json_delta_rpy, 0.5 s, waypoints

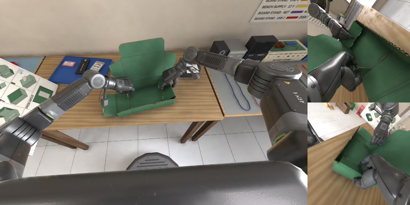R 508 -115 833, 0 -1 -100, -15 99 -1, 22, tips 15 27 124, 15 84 126, 7 44 72, -10 40 63, -21 40 57. L 496 120 825, 29 1 -96, -17 98 -4, 0, tips 16 -37 106, 19 -50 107, 6 -45 62, -10 -43 56, -22 -42 51. Base. Head -3 58. Camera 70 -4 1404, 52 -3 -86, -6 -100 0

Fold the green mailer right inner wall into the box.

{"right": {"position": {"x": -0.1, "y": 0.5, "z": 0.0}, "grip": 0.02, "thumb": {"thumb_x": 1.2, "thumb_y": 16.4, "thumb_z": -3.3}, "index": {"index_x": 1.0, "index_y": -14.4, "index_z": -0.9}, "middle": {"middle_x": 0.0, "middle_y": 0.2, "middle_z": -3.3}, "ring": {"ring_x": 0.0, "ring_y": 1.0, "ring_z": -2.0}, "little": {"little_x": 0.1, "little_y": 0.0, "little_z": -0.8}}, "left": {"position": {"x": 0.3, "y": 0.1, "z": -1.0}, "rotation": {"roll": 0.1, "pitch": 0.0, "yaw": 0.0}, "thumb": {"thumb_x": 2.0, "thumb_y": -17.9, "thumb_z": -12.0}, "index": {"index_x": 4.1, "index_y": 17.0, "index_z": -13.2}, "middle": {"middle_x": 0.0, "middle_y": 0.0, "middle_z": 0.1}, "ring": {"ring_x": -0.1, "ring_y": -0.3, "ring_z": -0.2}, "little": {"little_x": 0.7, "little_y": 0.9, "little_z": 0.7}}, "base": {"forward": 0.0, "left": -0.1, "turn_left": 0.0}}
